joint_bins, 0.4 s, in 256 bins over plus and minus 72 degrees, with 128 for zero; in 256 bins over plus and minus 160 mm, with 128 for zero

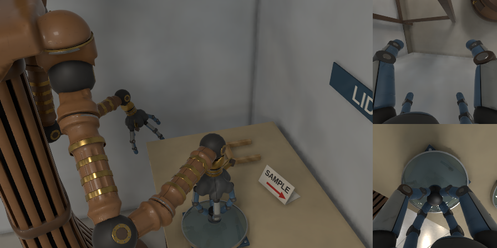R joints 105 55 -112 126 49 -95 141, 411 -445 904, 0 0 -100, -42 -91 0, 37, tips 0 -29 179, 29 2 179, 0 28 179, -28 1 179. L joints 9 -13 10 104 14 -75 6, 503 346 702, 33 -10 -94, -85 -45 -25, 195, tips 0 110 179, 110 0 179, 0 -110 179, -110 0 179. Torso joints 469. Base. Camera -99 -1219 1911, 39 72 -57, 86 -50 -5

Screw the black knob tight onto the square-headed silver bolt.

120 143 122 128 136 142 77 58 128 125 128 132 128 128 128 132 128 124 128 128 128 128 128 129 128 128 128 255 128 128 128 128 128 128 128 128 128 128 128 128 126 128 128 128
